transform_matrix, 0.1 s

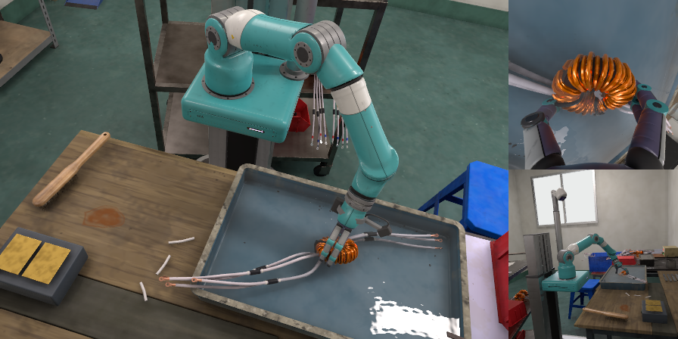R 434 373 42, 44 -15 -89, 85 -24 46, 85, tips 0 -49 122, 10 52 123, -10 48 124. Camera 931 260 839, -64 -11 -76, -26 96 8
matrix: 0.282 0.854 0.437 0.434 0.959 -0.241 -0.149 0.373 -0.022 0.461 -0.887 0.042; gripper: 0.085; thumb: 0.000 -0.049 0.122; index: 0.010 0.052 0.123; middle: -0.010 0.048 0.124

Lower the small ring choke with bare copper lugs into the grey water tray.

matrix: 0.275 0.857 0.436 0.435 0.961 -0.232 -0.151 0.373 -0.028 0.461 -0.887 0.042; gripper: 0.070; thumb: 0.000 -0.009 0.116; index: 0.010 0.018 0.121; middle: -0.010 0.015 0.121
